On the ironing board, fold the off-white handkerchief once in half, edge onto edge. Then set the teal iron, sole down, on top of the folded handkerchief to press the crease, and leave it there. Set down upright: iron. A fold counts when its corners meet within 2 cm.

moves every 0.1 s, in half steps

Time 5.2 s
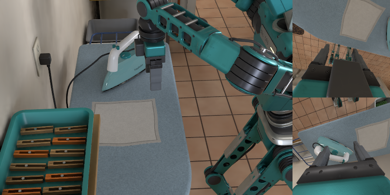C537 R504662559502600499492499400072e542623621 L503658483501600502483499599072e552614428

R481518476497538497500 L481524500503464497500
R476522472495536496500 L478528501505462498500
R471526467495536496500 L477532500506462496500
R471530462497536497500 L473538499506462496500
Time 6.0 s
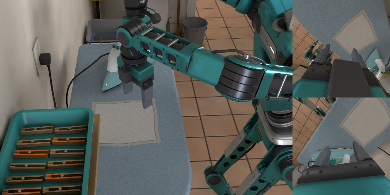C537 R492675544505599491440496420072e533627609 L491674483504599510432495573072e546620430

R470538464497536497500e484508467 L475546500504464495500
R471540467497536497500 L478546501504464495500
R473542467495536496500 L478548501505464498500
R475544468495536496500 L478546501505464498500
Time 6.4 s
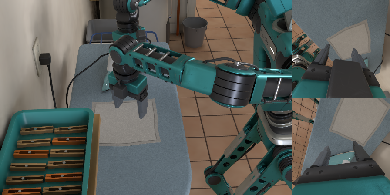C537 R486684537506599486420496440072e529630602 L486685483504599514414496551072e544625431

R475544470497536497500 L481546500503462497500
R476544472496536499500 L485544501503462497500e492512504
R481542476494536498500 L487542502505464498500e496510501
R485538482495536496500 L489536500505464498500
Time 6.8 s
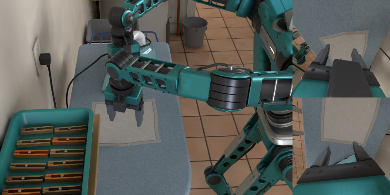C537 R481694531504598482406497465072e527635597 L483694483502598518403497524072e542628431

R486534485495536496500 L490530499505464498500
R488526485497536497500 L492524499503462497500
R491522490497536497500 L493520502504462495500
R495514496497526497500 L497514501503474497500
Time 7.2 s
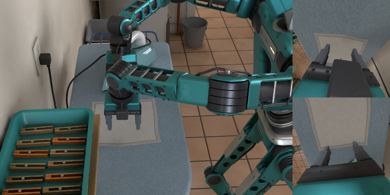C537 R479700528502598479400500491072e526638595 L481700483499598521400500496072e541630431

R498506499498512499500
L500500500500498500500
hold
hold
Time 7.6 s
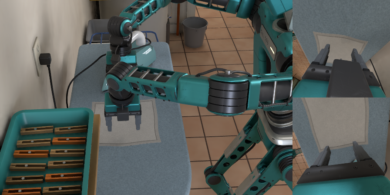C537 R478700528501598478400500494072e526638595 L481700483499598522400500494072e541631431

R500512500 L500512500
R500530500 L500530500500502500500
R500546500500502500500 L498546499
R501552498 L498552499500502500500
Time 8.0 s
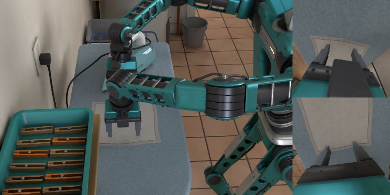C537 R478707528501598478400500495072e525641595 L481707483499598522400500495072e540634431

R503546499 L501546498
R502534501 L500534500
R500520500 L500520500
hold
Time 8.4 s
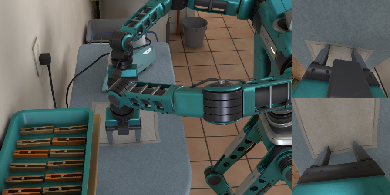C537 R479713528501598478400500495072e525645595 L481713483499598522400500495072e539637431

hold
R500506500500502500492 L500506500500500500492
R500504500500502500490 L500504500500500500490
R500506500500500500490 L500504500500500500490
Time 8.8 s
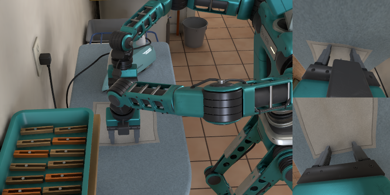C537 R479713528501598478400500496062e525645595 L481713483499598522400500495060e539637431

R498506499500500500490 L498506499500500500490
R497506501500500500490 L498504499500500500490
R497504501500500500490 L498504499500500500490
R497506501500500500490 L498504499500500500490
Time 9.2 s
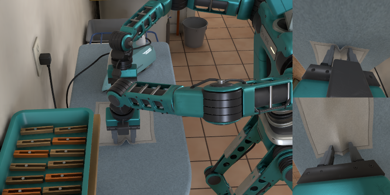C537 R479713528501598478400500496043e525645595 L481713483499598522400500495040e539637431

R500506500500500500490 L500506500500500500490
R500506500500500500490 L500506500500500500490
R499504502500500500490 L499504497500500500490
R497506501500500500490 L499504497500500500490
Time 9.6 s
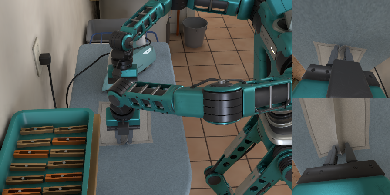C537 R479713528501598478400500496024e525645595 L481713483499598522400500495021e539637431

R497506501500500500490 L500506500500500500490
R499506502500500500490 L500504500500500500490
R499504502500500500491 L498504499500500500493
R500506500501500498493 L498504499500500500494e499498502
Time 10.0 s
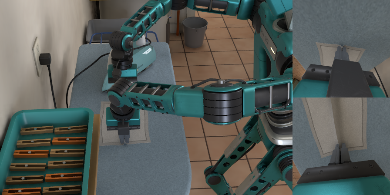C537 R479713528501598478400500496004e525645595 L481713483499598522400500495002e539637431

L499506497e499498502
R500506500500500500495 Le499498502
hold
hold
hold
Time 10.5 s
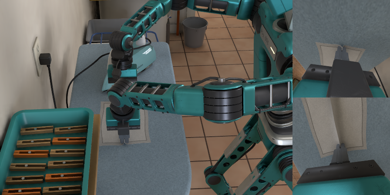C537 R479713528500598478400499496002e525645595 L481713483499598522400500495002e539636431

R500486500 L501486498
R500464500 L501464498
R499440502e504466501 L500440500
R501430503e506458500 L500430500
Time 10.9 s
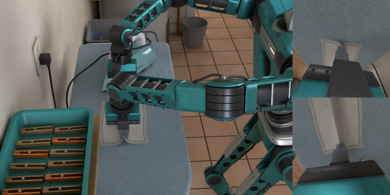C537 R479706528501598478400500496002e526641596 L481706483499598522400500495002e541633431

R500428500 L499428497
R500432500 L499432497
R499442502 L501442498
R499458502 L500458500
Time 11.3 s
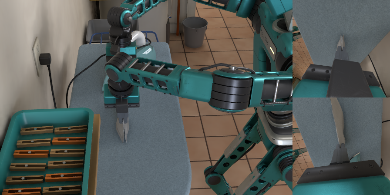C537 R479691528501597478400500496002e527634595 L481691483499598522400500496002e543627431

R499480502 L500478500
R500494500
hold
hold
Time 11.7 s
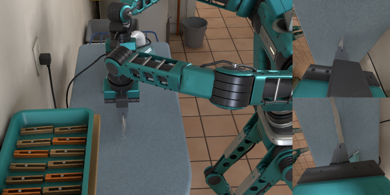C537 R479688528501598478400500496002e527633595 L481688483499598522400500495002e543626431

R499500502
hold
hold
hold
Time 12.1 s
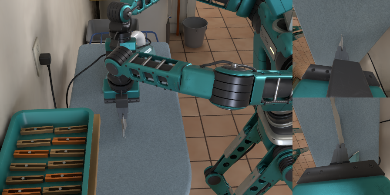C537 R479688528501597478400500496002e527633595 L481688483499598522400500495002e543626431

hold
hold
R516516502502500513500 L516516497499500515500
R535532502501500528500 L534532499498500529500e539484450
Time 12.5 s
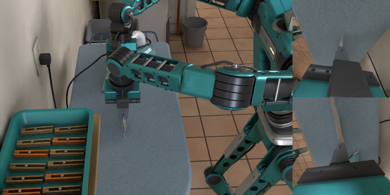C537 R480690528497598478400496496002e528632597 L482690483495598521400496496002e545626428

R550540503500500536500 L549538500499500534500e546482448
R554544504498500535500 L553542500499500534500e544488452
R556546503499500534500 L556546498499500534500e540506453
R558544504499500532500 L558546499499500534500e532530452
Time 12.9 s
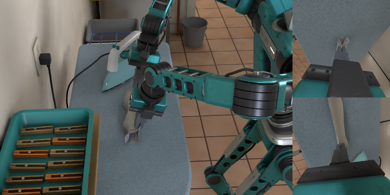C537 R491699529471593477405470496002e532629608 L493699483470593520405470496002e554624418

R557544505501500532500 L559546502499500534500e525550452
R554544504501500534500 L554542502499500534500e522560457
R545536503499500534500 L542532500499500534500e515556469
R535526504498500531500 L532522501499500534500e509546480
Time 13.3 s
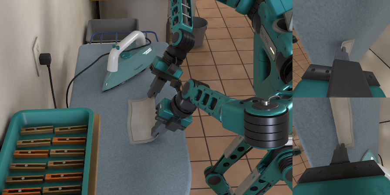C537 R501707529452584476414450496002e532630608 L504707484450585519413450497002e559636409

R518512502499500521500 L517512500501498522500e506526489
Le503510497
L501500498
hold
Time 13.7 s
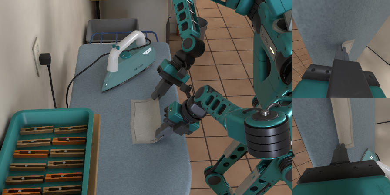C537 R504709529442578475421439496002e531632608 L507709484440578519421439496002e560639408

hold
R500500500500500500517 L499500497500500500516
hold
L500500500
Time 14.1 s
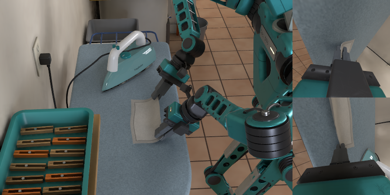C537 R504709529442578475421439496005e531632608 L507709484440577519421439496013e560639407

R502502501
hold
hold
R502496501 L503498499
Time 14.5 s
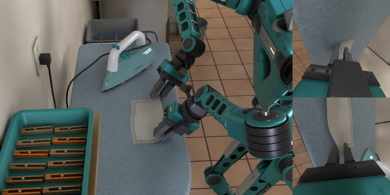C537 R505709529442578475421439496019e531632608 L507709484440578519421439496018e560639408

R509484503 L510484497
R519468507 L519468494
R524456511 L526456492
R526452511 L529452491
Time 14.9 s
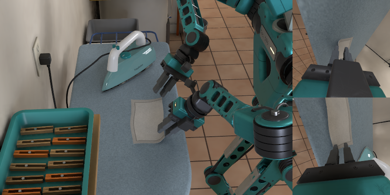C537 R508703531442577475421439496019e534628611 L511703483440578519421439496018e564637405

R526454509 L524454492
R523462508 L522464493
R511480506 L512480496
R501494503 L503494499
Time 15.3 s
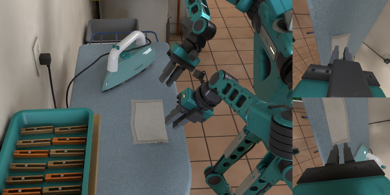C537 R513695533442577475421439496019e537624614 L516695481440577520421439496018e570635402

hold
hold
R487484519502510488540e516480510 L504490478499500485540e524486492
R473466539502522477540e531470526 L508480454500500470540
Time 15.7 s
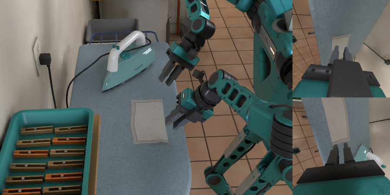C537 R511694535444580478418442498021e538622615 L516695479444580519418443496018e572633402

R465450551500524475540e538474537 L512470441501500466540
R460446560500524475540 L514466431501500466540
R457442563500524475532 L513462426501500466540
R456442565503524473500 L514462424501500466539
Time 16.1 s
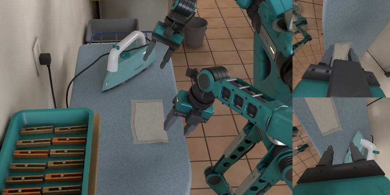C537 R503682547457590487410459514057e546618623 L519687465465592520406465495054e584635396

R453448568503524473500 L514464431499500466500
R449454571502524475500 L513470439500500464500
R448462575502524475500 L511476451500500464500
R446472574502524475500 L511482463499500468500
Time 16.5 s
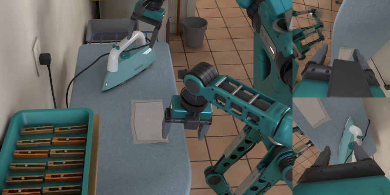C537 R491671563474597495408477530071e548618626 L522680451490597522401491496084e586635396

R449486573503524473500 L507490481498500480500
R453496568503524473500
R462502552502524475500 L501500498
R474506538502522477500e478502471
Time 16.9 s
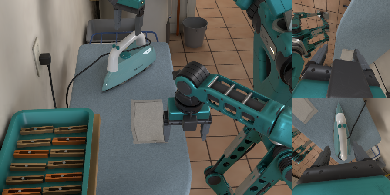C537 R481670577494600499412495547071e543620621 L523679449499598522400500496084e584634397

R488504521502514488500
hold
L500500500
R498500499500500500500
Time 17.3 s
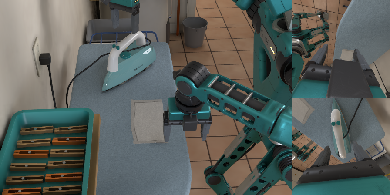C537 R480670580500600500415500552071e542620619 L523679449499598522400499496084e584634397

hold
hold
R502518494500502500500
R501536492
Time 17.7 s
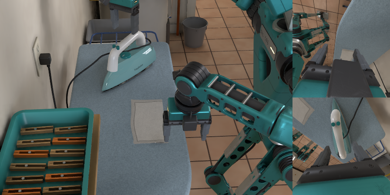C537 R480672579500600500415500553071e541620619 L523679449499598522400499496084e584634397

R500552494500502500500
R500560494500504500488
R499562496
R500556500
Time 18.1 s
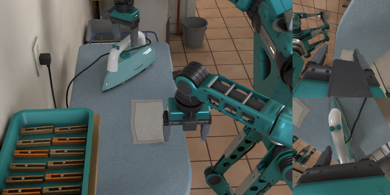C537 R480684578500600500416500554059e540625620 L523679449499598522400499496084e584634397

R499544502
R500532500
R501518498
hold
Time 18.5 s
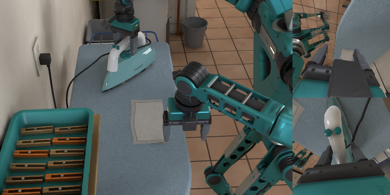C537 R480692578500600500416500554059e539628620 L523679449499598522400500496084e584634397

hold
R500500500500500500460
R500500500500500500460
R500500500500500500460
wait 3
R500500500500500500460
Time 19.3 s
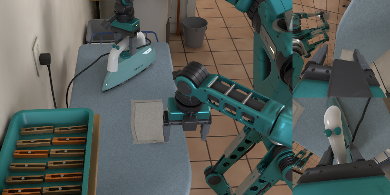C537 R480692578500600500416500554045e539628620 L523679449499598522400499496084e584634397

R500500500500500500460
R500500500500500500463
hold
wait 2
R499482502
